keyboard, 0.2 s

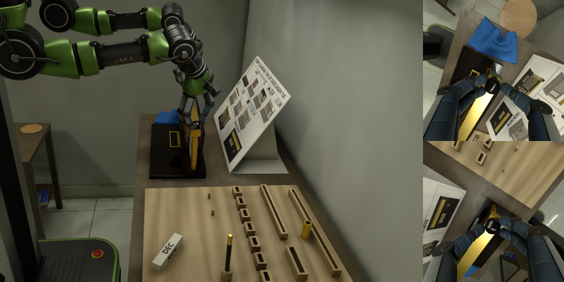R -12 437 909, 0 100 0, -71 0 -70, 23, tips 0 -23 144, 12 18 146, -12 16 146. L -49 438 1228, -1 100 0, 87 1 49, 23, tips 0 21 145, 12 -19 146, -12 -20 147. Base. Camera 1423, 4 48 88, 100 -7 0

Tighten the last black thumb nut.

R> q22 L> a1 r1 q22
